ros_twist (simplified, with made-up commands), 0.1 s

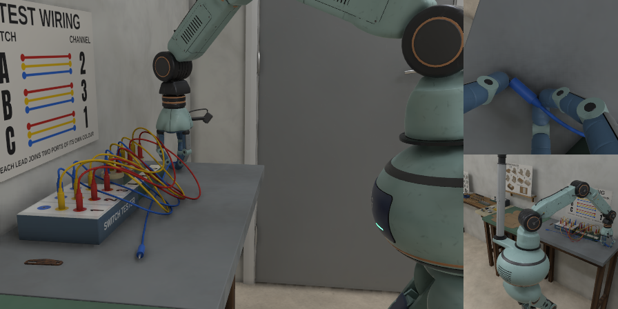R 529 -287 16, 0 -4 -100, 0 100 -4, 22, tips 0 -44 146, 5 4 146, -6 4 146. Base. Camera 224 885 308, 13 -97 -22, -99 -14 0

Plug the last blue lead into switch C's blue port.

twist: {linear: {x: -0.010, y: -0.015, z: 0.012}, angular: {x: -1.15, y: 0.02, z: 0.00}}
gripper: {position: 0.023}
thumb: {thumb_x: 0.000, thumb_y: 0.000, thumb_z: 0.000}
index: {index_x: 0.000, index_y: 0.000, index_z: 0.000}
middle: {middle_x: 0.000, middle_y: 0.000, middle_z: 0.000}
cmd_vel: {linear: {x: 0.000, y: 0.000}, angular: {z: 0.00}}
